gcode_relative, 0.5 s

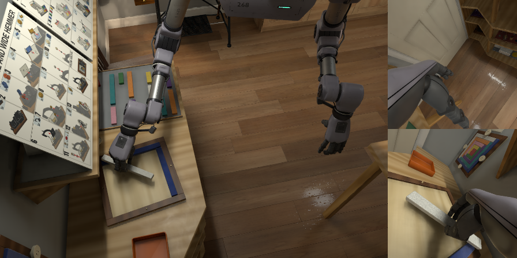R 424 -441 866, 16 -10 -98, 95 -24 18, 21, tips 15 27 124, 22 64 125, 5 64 125, -12 41 60, -27 38 55. L 223 299 915, -38 0 -92, -92 -1 38, 96, tips 15 12 123, 26 -105 124, 5 -106 125, -16 -106 122, -40 -102 103. Base. Camera 909 -80 1881, -56 -10 -82, -15 99 -3

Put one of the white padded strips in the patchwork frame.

T1 G91 G1 X53.4 Y35.6 Z-0.2 A-1.7 B-3.3 C19.3 S6.5
T1 M100 (thumb) 1.7 0.4 0.0
